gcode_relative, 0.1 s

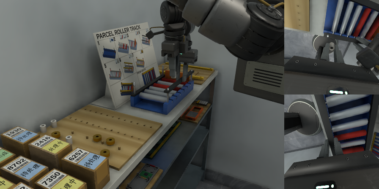R 417 40 922, 0 0 -100, 96 29 0, 17. L 366 154 985, 3 -10 -99, 29 -95 10, 16. Camera -162 825 1247, 66 -64 -38, -70 -72 0

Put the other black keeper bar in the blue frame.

T1 G91 G1 X0.1 Y-1.2 Z-2.8 A0.0 B0.0 C0.0 S8.9
T2 G91 G1 X0.0 Y0.0 Z0.0 A0.0 B0.0 C0.0 S8.1
